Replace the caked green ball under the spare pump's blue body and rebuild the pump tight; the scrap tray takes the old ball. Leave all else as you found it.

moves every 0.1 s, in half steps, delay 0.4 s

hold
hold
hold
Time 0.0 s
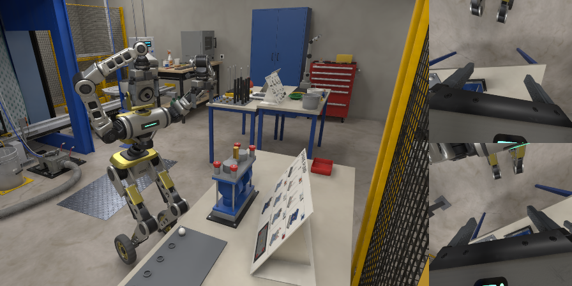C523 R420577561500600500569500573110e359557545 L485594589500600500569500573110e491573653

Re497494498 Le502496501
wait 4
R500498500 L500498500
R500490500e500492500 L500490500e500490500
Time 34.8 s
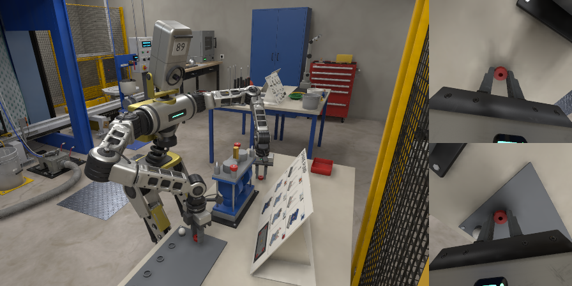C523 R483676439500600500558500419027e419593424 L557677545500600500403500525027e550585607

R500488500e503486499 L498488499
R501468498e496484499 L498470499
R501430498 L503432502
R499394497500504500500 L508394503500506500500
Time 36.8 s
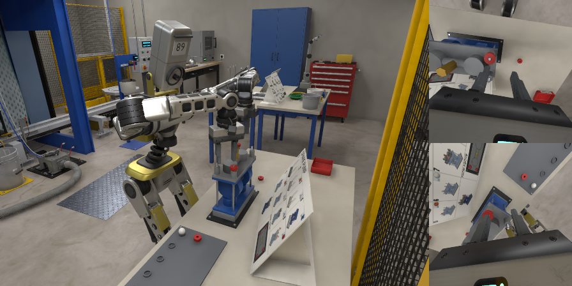C523 R511611463499600500404499473045e444558437 L529611522500600500563499578045e546560592

R501522498500508500500 L500522500
R501512498500502500500 L500510500500502500500
hold
R498502499
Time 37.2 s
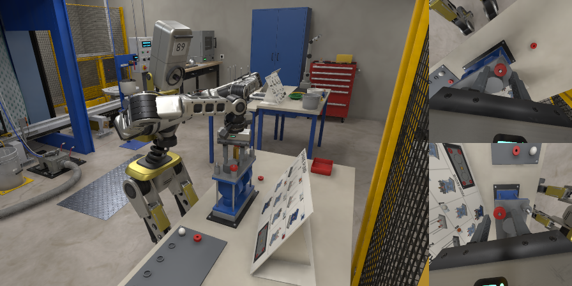C523 R516619467500600500404500530045e450558440 L524619519500600500597500526045e548566587

hold
hold
R500500500500478500460 L500500500499478502460
R500500500500454500460 L500500500499452502460
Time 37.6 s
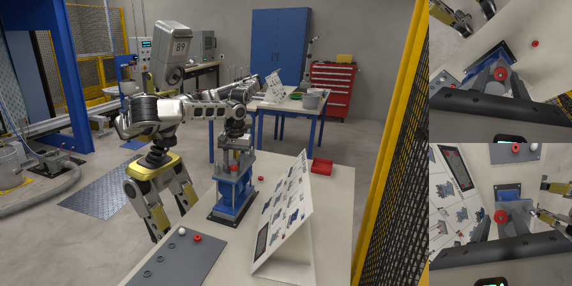C523 R517621467500600500405500531045e450559440 L524621519500600500597500524045e548567587

R500500500500424500460 L500500500500422500467
R500498500500400500500 L500500500500398500500e493478503
R500500500500388500500 L500500500500386500500
R500500500500386500500 L500500500500384500500
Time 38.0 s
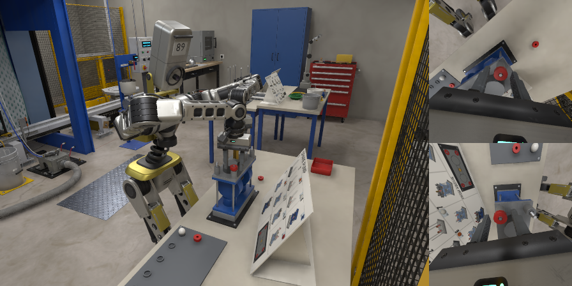C523 R516621467500600500402500521028e450560439 L524621519500600500594500534027e548566587

R498500499500386500500 L498500499500384500500e490476501
R499500497500386500500 L498500499500384500500
R499500497500386500500 L497498498500386500500
R499500497500386500500e502510497 L497498498500386500500e487472498
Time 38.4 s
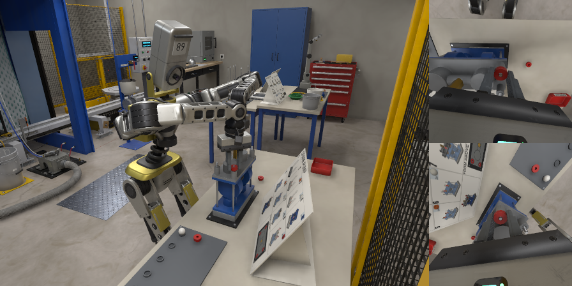C523 R516621467500600500413500450027e450564438 L524621519500600500545500589027e547562588

R501500498500386500500 L497498498500384500500
R501502498500386500500 L497498498500384500500
R501502498500386500500 L498498496500384500500e484472499
R501502498500386500500 L498498496500384500500
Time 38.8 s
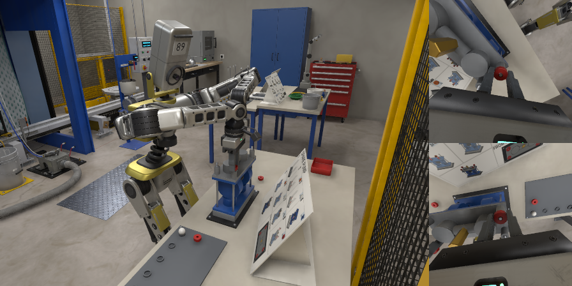C523 R516621467500600500469500405027e451567437 L524621519500600500473500596027e545559588

R501502498500386500500 L498498496500384500500e479468496
R501500498500386500500 L501498496500386500500
R499500497500386500500e501506498 L501498496500386500500
R499500497500384500500 L503500495500384500500
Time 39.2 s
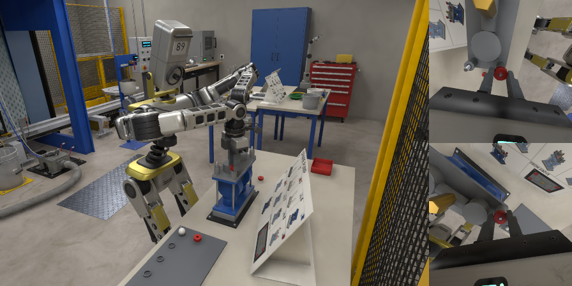C523 R516621467500600500551500414027e451569436 L524621520500600500409500542027e542553588

R499500497500384500500 L503500495500384500500e474466492
R499500497500386500500 L503500495500384500500
R501500498500386500500 L505500496500384500500
R501502498500386500500 L505498496498384499500
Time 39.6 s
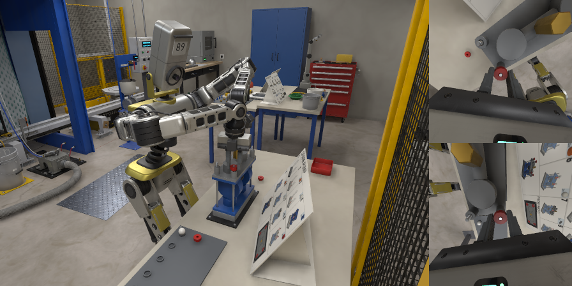C523 R516621467500600500600500491027e452573435 L524621520500600500413500450027e537545587

R501502498500386500500 L505498496499384497500e478478493
R501500498500390500500 L506500499501388498500e494494498
R501500498500412500500 L506500499501410498500
R501500498500438500500 L506500499501438498500
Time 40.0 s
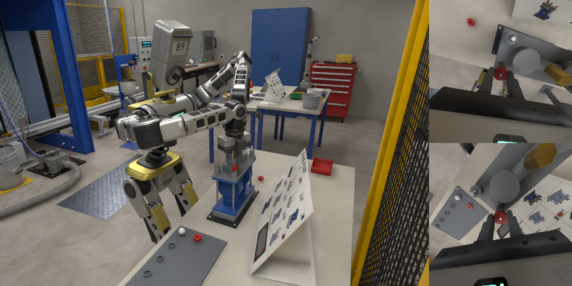C523 R516621467500600500579500561027e452575435 L524621519499600500470500404027e532540586

R500500500500468500500 L506500499501466498500
hold
hold
L500500500500500500500
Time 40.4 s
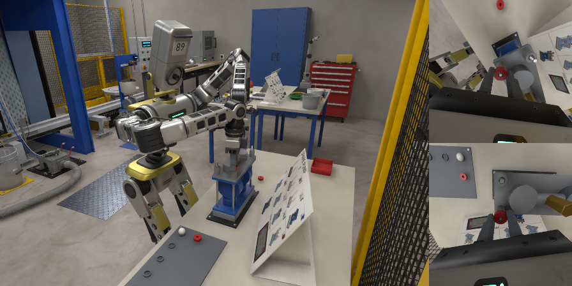C523 R516621467500600500509500600027e453577435 L524621519500600500551500414027e529536585

hold
hold
hold
R501500498500522500515 L503500499501522498515
R501500498500548500510 L504500501501548498510
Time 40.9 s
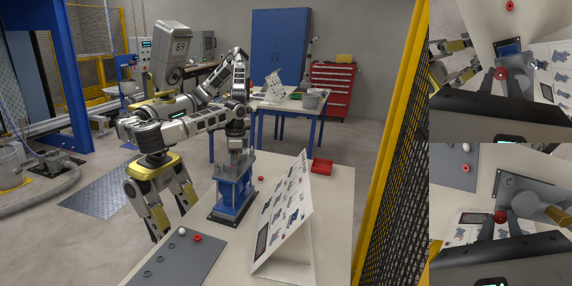C523 R516621467500600500501500600027e453577435 L524621519500600500560500420027e528536585

R500500500500578500500 L503500499500578500500
R499500502500602500500 L500500500500600500500
R499500502500616500500 L500500500500610500500
R500500500501618498500 L500500500500612500500
R502500501501618498500e496484502 L500500500500614500500e523528506
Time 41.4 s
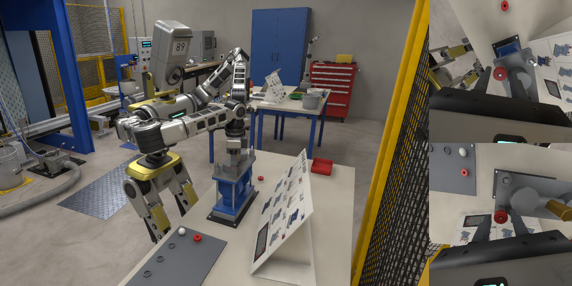C523 R516621467500600500517500598042e453577435 L524621519500600500545500411037e530537585

R500500500500618500500 L499500502500614500500
R500500500500618500500 L499498502500614500500
R501502498500618500500 L500500500500612500500
R501500498500618500500 L501500498500612500500e514524500
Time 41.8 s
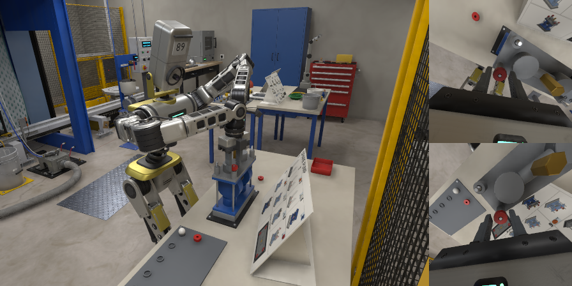C523 R516621467500600500583500556037e452576435 L524621519500600500469500405037e536544587

R500500500500618500500 L500500500500614500500
R499500502500618500500e498484503 L498500499500614500500
R502500501500618500500 L500500500500614500500
R500500500500618500500 L500500500500614500500e512522501
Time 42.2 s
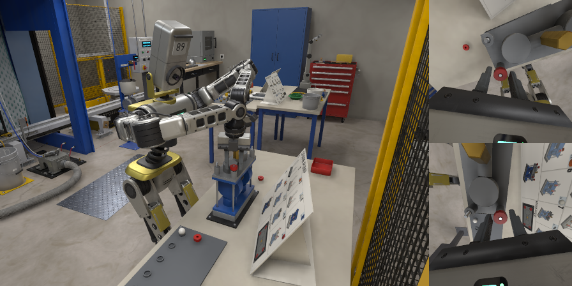C523 R516621467500600500596500472037e452573435 L524621519500600500409500459037e541551588

R500500500500618500500 L500502500500612500500
R498500499500618500500 L500502500500612500500
R500500500500618500500 L500502500500614500500e510522499
R500498500498618499500 L500500500500614500500
